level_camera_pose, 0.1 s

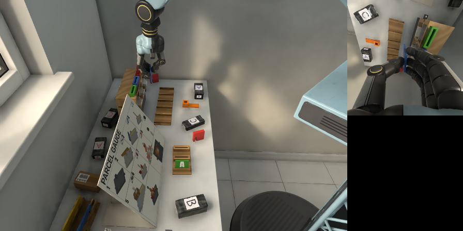R -106 544 926, -8 98 17, -99 -6 -12, 0, tips 0 -12 176, 30 10 178, 0 10 178, -30 10 178. Base. Camera 840, 0 67 74, 100 0 0
R474636481492598517401494488000t500500500i500500500m500500500r500500500 B500500500

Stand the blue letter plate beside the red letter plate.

R470635486493598518400493501000t500523488i500488495m500487495r500488495
